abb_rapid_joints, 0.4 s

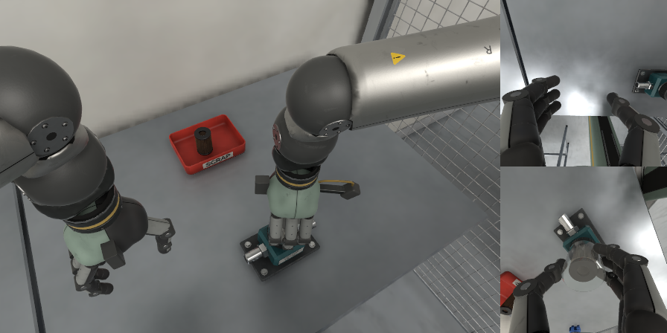R joints 105 -15 -107 81 -72 17 14, 441 158 112, 0 0 -100, -99 13 0, 52, tips 0 -35 144, 23 23 146, 0 35 146, -23 26 146. L joints 150 75 -146 128 -84 12 -114, 379 404 165, 0 0 -100, 34 -94 0, 73, tips 0 46 145, 23 -44 146, 0 -45 146, -23 -44 147. Torso joints 754. Base. Camera 188 258 625, 59 -8 -80, -12 -99 1
T_ROB_R: MoveAbsJ [105.2,-15.2,-106.9,80.9,-71.8,17.4,14.4], vmax, fine, tool0;
T_ROB_R: g_MoveTo 51.9;
T_ROB_R: Set_thumb [0.0,-34.9,144.4];
T_ROB_R: Set_index [23.0,23.1,146.1];
T_ROB_R: Set_middle [0.0,34.7,146.4];
T_ROB_R: Set_ring [-23.0,25.8,146.3];
T_ROB_L: MoveAbsJ [150.0,75.3,-146.2,127.8,-84.4,11.6,-113.8], vmax, fine, tool0;
T_ROB_L: g_MoveTo 72.9;
T_ROB_L: Set_thumb [0.0,46.0,144.8];
T_ROB_L: Set_index [23.0,-44.0,146.1];
T_ROB_L: Set_middle [0.0,-44.7,146.3];
T_ROB_L: Set_ring [-23.0,-44.1,146.8];
Set_torso [753.5];
Set_base [0.0,0.0,0.0];

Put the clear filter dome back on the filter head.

T_ROB_R: MoveAbsJ [104.6,-15.4,-106.6,80.5,-72.0,16.9,52.0], vmax, fine, tool0;
T_ROB_R: g_MoveTo 37.1;
T_ROB_R: Set_thumb [0.0,-2.2,133.5];
T_ROB_R: Set_index [23.0,6.5,141.1];
T_ROB_R: Set_middle [0.0,15.3,142.4];
T_ROB_R: Set_ring [-23.0,8.6,141.2];
T_ROB_L: MoveAbsJ [149.8,75.3,-146.3,127.7,-84.3,11.5,-113.9], vmax, fine, tool0;
T_ROB_L: g_MoveTo 72.2;
T_ROB_L: Set_thumb [0.0,45.6,144.8];
T_ROB_L: Set_index [23.0,-44.3,146.1];
T_ROB_L: Set_middle [0.0,-44.3,146.3];
T_ROB_L: Set_ring [-23.0,-44.0,146.9];
Set_base [0.1,0.2,0.0];
